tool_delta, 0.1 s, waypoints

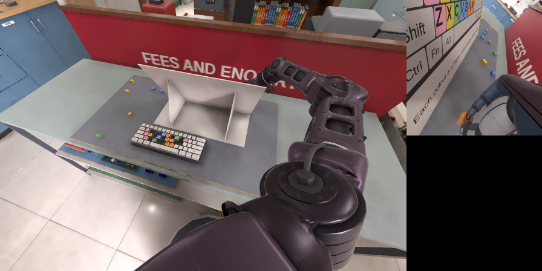R 197 484 558, 1 100 1, -90 0 45, 5, tips 13 26 105, 13 49 106, 6 37 56, -8 33 50, -18 33 45. Base. Head -34 54. Camera 545, 0 81 58, 100 0 0

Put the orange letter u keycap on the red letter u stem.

R504503478500501500495t501508498i501493498m500500500r500500499l500500500 B500499500 E502500
